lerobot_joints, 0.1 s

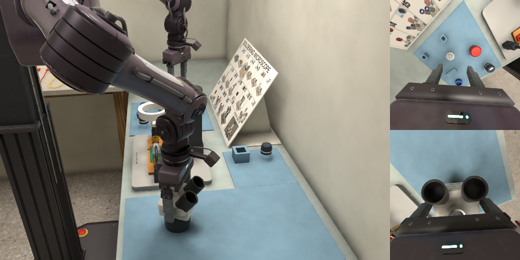R joints 80 70 -122 119 -54 -22 -23, 308 -293 78, 0 0 -100, -42 -91 0, 110. L joints 88 74 -112 119 -70 -12 -91, 359 315 154, 0 1 -100, -70 -72 0, 60. Torso joints 774. Base. Camera 269 -968 655, 10 86 -49, 99 -12 -1
{"right_j1.pos": 80.5, "right_j2.pos": 70.4, "right_j3.pos": -122.2, "right_j4.pos": 119.2, "right_j5.pos": -53.8, "right_j6.pos": -21.9, "right_j7.pos": -22.8, "right_grip.pos": 100, "left_j1.pos": 88.2, "left_j2.pos": 73.5, "left_j3.pos": -111.8, "left_j4.pos": 118.7, "left_j5.pos": -69.5, "left_j6.pos": -11.8, "left_j7.pos": -91.2, "left_grip.pos": 54, "t1.pos": 774.0, "forward.pos": 0.0, "left.pos": 0.0, "turn_left.pos": 0.0}

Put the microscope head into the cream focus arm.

{"right_j1.pos": 80.6, "right_j2.pos": 70.6, "right_j3.pos": -122.2, "right_j4.pos": 119.2, "right_j5.pos": -53.9, "right_j6.pos": -21.7, "right_j7.pos": -23.0, "right_grip.pos": 100, "left_j1.pos": 88.2, "left_j2.pos": 73.5, "left_j3.pos": -111.8, "left_j4.pos": 118.7, "left_j5.pos": -69.5, "left_j6.pos": -11.8, "left_j7.pos": -91.2, "left_grip.pos": 54, "t1.pos": 774.0, "forward.pos": -0.1, "left.pos": 0.1, "turn_left.pos": 0.0}
